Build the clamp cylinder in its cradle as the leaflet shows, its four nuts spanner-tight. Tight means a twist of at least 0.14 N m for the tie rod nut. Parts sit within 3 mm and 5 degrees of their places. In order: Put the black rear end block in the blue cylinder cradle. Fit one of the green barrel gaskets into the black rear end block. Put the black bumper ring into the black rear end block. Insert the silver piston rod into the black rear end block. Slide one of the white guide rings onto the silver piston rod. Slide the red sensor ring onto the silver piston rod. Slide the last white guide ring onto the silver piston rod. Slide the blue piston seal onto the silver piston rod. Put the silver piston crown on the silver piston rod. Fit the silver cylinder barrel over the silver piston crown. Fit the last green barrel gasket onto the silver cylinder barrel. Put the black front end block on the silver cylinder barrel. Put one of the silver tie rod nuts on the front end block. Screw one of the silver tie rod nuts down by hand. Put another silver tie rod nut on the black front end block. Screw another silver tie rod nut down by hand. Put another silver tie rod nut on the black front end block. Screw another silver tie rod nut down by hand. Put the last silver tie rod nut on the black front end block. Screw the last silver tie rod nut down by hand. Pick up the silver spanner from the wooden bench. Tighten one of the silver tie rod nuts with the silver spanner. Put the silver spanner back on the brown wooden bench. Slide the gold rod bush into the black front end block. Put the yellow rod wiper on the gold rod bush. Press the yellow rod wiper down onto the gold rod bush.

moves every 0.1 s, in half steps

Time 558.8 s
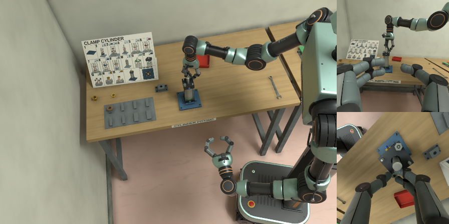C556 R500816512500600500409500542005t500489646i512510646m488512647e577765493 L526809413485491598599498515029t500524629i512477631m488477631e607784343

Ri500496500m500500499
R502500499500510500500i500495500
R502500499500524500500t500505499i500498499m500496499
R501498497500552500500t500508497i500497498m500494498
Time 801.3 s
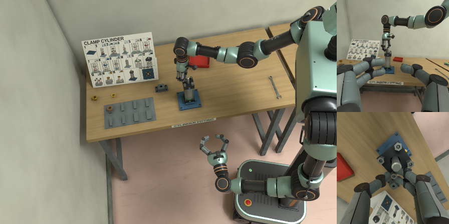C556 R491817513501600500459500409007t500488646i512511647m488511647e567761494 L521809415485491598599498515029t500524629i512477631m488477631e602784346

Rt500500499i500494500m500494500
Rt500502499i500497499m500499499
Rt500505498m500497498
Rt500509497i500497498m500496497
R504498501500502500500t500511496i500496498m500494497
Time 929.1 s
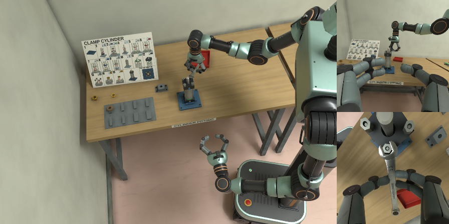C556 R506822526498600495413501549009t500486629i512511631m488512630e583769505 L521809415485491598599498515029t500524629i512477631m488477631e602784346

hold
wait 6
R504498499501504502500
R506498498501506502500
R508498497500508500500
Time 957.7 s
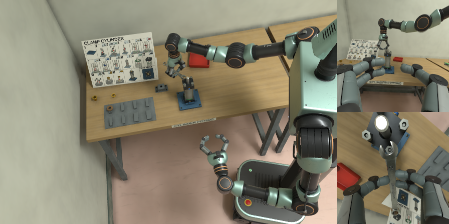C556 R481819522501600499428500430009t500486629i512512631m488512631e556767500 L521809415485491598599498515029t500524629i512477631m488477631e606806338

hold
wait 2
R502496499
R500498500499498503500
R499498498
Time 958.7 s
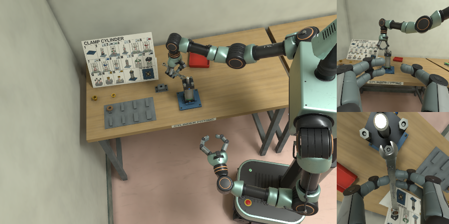C556 R480819522498600497430496428009t500486629i512512631m488512631e557769501 L521809415485491598599498515029t500524629i512477631m488477631e606806338

R499500498497498503500
R499498498499498503500
Rt500509495i500491494m500491495
hold
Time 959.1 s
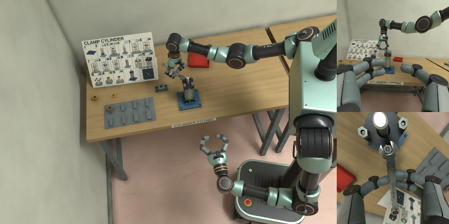C556 R479820521497600495431494428009t500486629i512511631m488512631e557769501 L521809415485491598599498515029t500524629i512477631m488477631e606806338

hold
hold
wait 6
R503500501
R503502501
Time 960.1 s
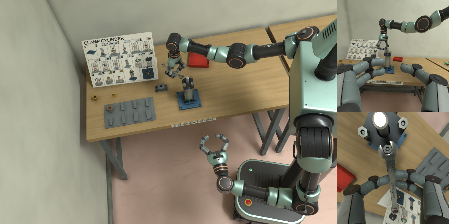C556 R479820521497600496431494428009t500486629i512511630m488512631e557769501 L521809415485491598599498515029t500524629i512477631m488477631e606806338

R503502501
hold
hold
R504498499
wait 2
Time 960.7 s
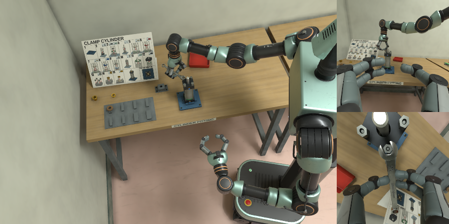C556 R479821522497600496431494428009t500486629i512511630m488512631e557769501 L521809415485491598599498515029t500524629i512477631m488477631e606806338

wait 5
R502498499t500509496i500492496
R502500499
hold
R503500501
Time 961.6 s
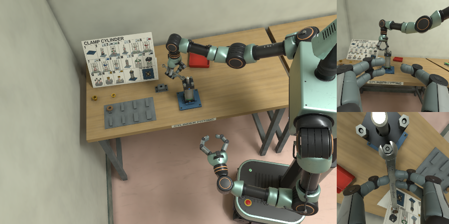C556 R479821522497600496431494428009t500486629i512511630m488511631e557768501 L521809415485491598599498515029t500524629i512477631m488477631e606806338

R504502501
R504502501
hold
R503500501
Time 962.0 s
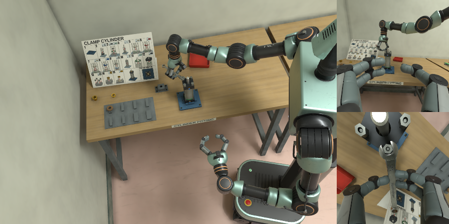C556 R479822522497600495431494428009t500486629i512511630m488511631e557769501 L521809415485491598599498515029t500524629i512477631m488477631e606806338

hold
hold
R502498499
hold
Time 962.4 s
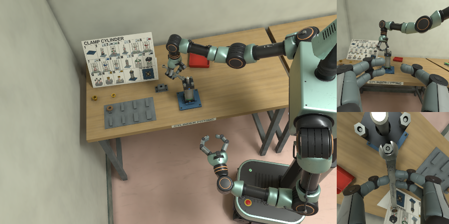C556 R479822522497600496431494428009t500486629i512511630m488511631e557768501 L521809415485491598599498515029t500524629i512477631m488477631e606806338

hold
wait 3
R504498501498502501500
R505498502498506501500
R506498504501510502500
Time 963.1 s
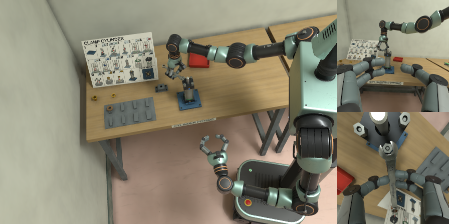C556 R479822522496600495430494429009t500486629i512511630m488511631e557768501 L521809415485491598599498515029t500524629i512477631m488477631e606806338

R508498504501512502500
R508498504500512500500
R508498504500512500500
R508498504500512500500
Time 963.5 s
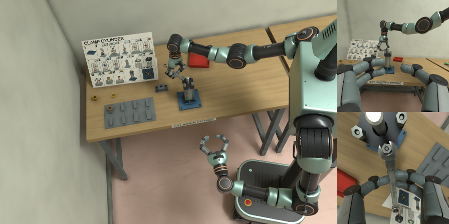C556 R480822522496600496424494435009t500486629i512511630m488512631e558770502 L521809415485491598599498515029t500524629i512477631m488477631e606806338

R508498504500512500500
R508498504500514500500
R508498506500514500500
R508498506500514500500t500509495i500492497m500490494
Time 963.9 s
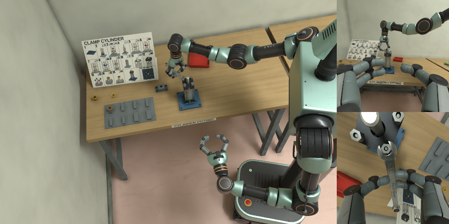C556 R481822523496600496419494442009t500486629i512511630m488512631e559771502 L521809415485491598599498515029t500524629i512477631m488477631e606806338

R508498504501512502500
R508498504501510502500
R506498504500508500500
R505498502
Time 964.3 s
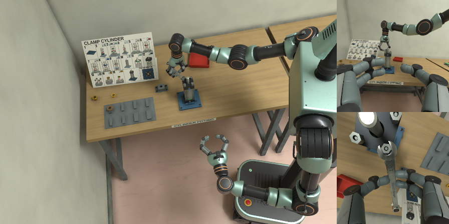C556 R481822524495600497415494448009t500486629i512511631m488512631e559772502 L521809415485491598599498515029t500524629i512477631m488477631e606806338

hold
hold
hold
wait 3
R504498501500502500500
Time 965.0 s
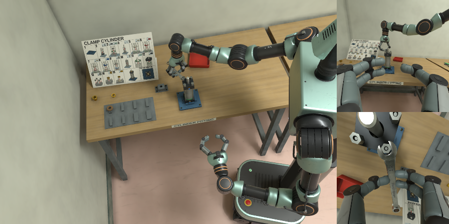C556 R482822524495600497414494449009t500486629i512511631m488512631e559772502 L521809415485491598599498515029t500524629i512477631m488477631e606806338

R505498502500506500500
R507500502498510501500
R510500503499510503500
R510498503501510502500
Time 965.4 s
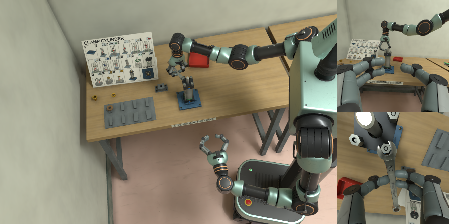C556 R482822524494600497411494455009t500486629i512511631m488512631e560773503 L521809415485491598599498515029t500524629i512477631m488477631e606806338

R507498502500508500500
hold
hold
hold
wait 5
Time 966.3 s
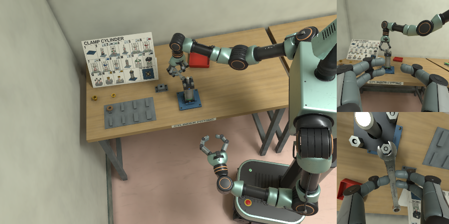C556 R483822524495600497410494457009t500486629i512511631m488512631e560774503 L521809415485491598599498515029t500524629i512477631m488477631e606806338

R502496499501496502500
R502496499501494502500
R502498499500492500500
R499498498500490500500
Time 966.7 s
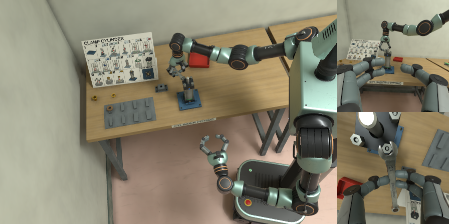C556 R482822524495600496412494453009t500486629i512511631m488512631e560773503 L521809415485491598599498515029t500524629i512477631m488477631e606806338

R499498496500488500500
R499498496500488500500
R501496496501488502500
R501496496501492502500
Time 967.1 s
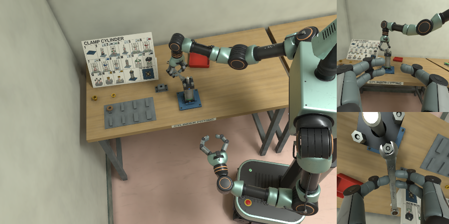C556 R482822524495600496416494445009t500486629i512512631m488511630e560772502 L521809415485491598599498515029t500524629i512477631m488477631e606806338

R501498497500496500500
R502496499
hold
hold
hold
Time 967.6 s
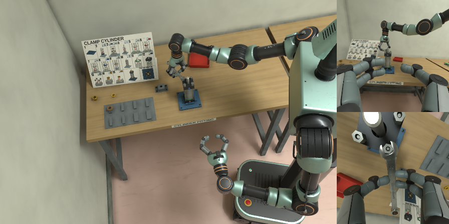C556 R482822524495600496417494445009t500486629i512512631m488511630e559772502 L521809415485491598599498515029t500524629i512477631m488477631e606806338

hold
R502498499500498500500
R500496500
R500494500500498500500
R500494500
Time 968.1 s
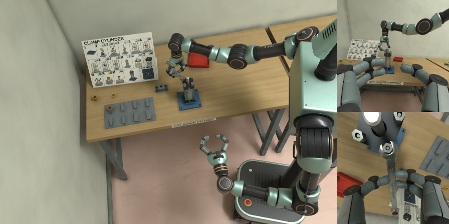C556 R481822524496600496418494444009t500486629i512512631m488511630e559771502 L521809415485491598599498515029t500524629i512477631m488477631e606806338

R500492500
R500490500
R502486499
R502486499
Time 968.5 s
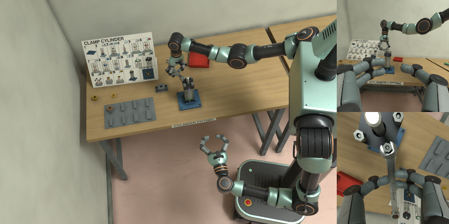C556 R481820524495600496418494443009t500486629i512511632m488511630e559771502 L521809415485491598599498515029t500524629i512477631m488477631e606806338

R502486499i500491495
R500484500
R502480499
R504480501
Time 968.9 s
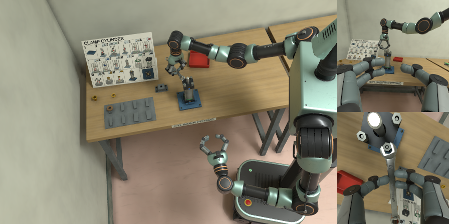C556 R481818524495600496418494443009t500485630i512511631m488511629e558770502 L521809415485491598599498515029t500524629i512477631m488477631e606806338

R507484502500504500500
R510488503497510499500m500492496
R515488505497518497500
R517484507497524497500
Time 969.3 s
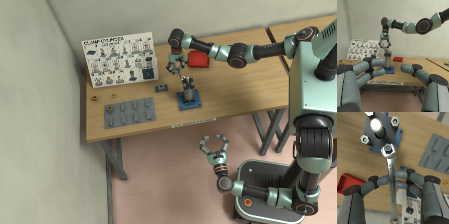C556 R482815524496600495413494451008t500486630i512511631m488511630e559771503 L521809415485491598599498515029t500524629i512477631m488477631e606806338

R519482506497528497500
R521482505495528498500
R518484504495522498500
R514486504497514497500
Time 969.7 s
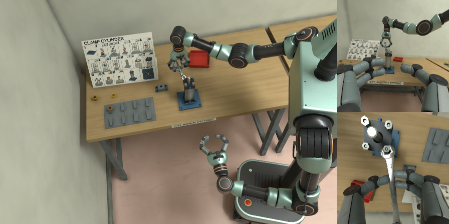C556 R485813525497600493406494467008t500485631i512510631m488511630e561772505 L521809415485491598599498515029t500524629i512477631m488477631e606806338

R507490502499508498500
R504492501500504500500
hold
Rt500511492i500494495m500492496
hold
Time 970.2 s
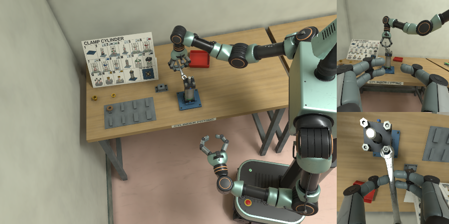C556 R485813525497600493405495469008t500485631i512509631m488511630e561773505 L521809415485491598599498515029t500524629i512477631m488477631e606806338

L502500499
Re496488501 Le496494506
R503494501e498480501 Le497486510
Ri500494496m500493497e500474500 Le496478512
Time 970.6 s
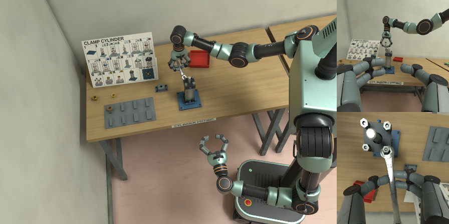C556 R485813525497600493405495469008t500485631i512510630m488511630e561771505 L521809415485490598599498515029t500524629i512477631m488477631e606805338

Re500470500 Le496474512
Re502468499 Le495470515
Re502464499 Le493466515
Re500460500 Le491462516
